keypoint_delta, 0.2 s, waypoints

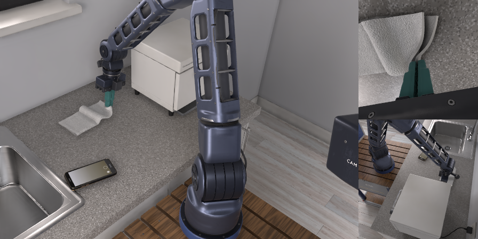R -215 884 1211, -10 99 -12, 63 16 76, 2. Camera 934, 4 61 79, 100 -7 0

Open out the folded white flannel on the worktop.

R512521511500499501494498494
